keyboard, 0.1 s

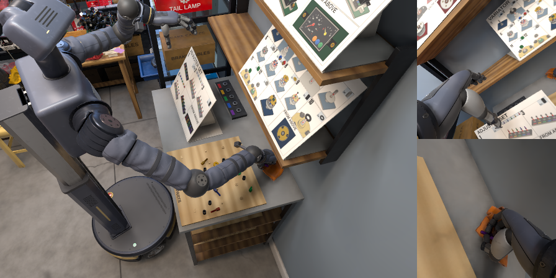R 264 1082 621, 13 98 -13, 71 0 71, 0, tips 17 37 106, 19 54 107, 7 44 65, -10 42 58, -21 41 53. L -111 591 919, 40 91 9, -89 41 -21, 96, tips 15 12 123, 21 -106 124, 4 -106 125, -13 -107 122, -28 -104 102. Base. Camera 1082, -1 81 58, 100 1 0

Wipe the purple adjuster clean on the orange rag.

R> a7 s6
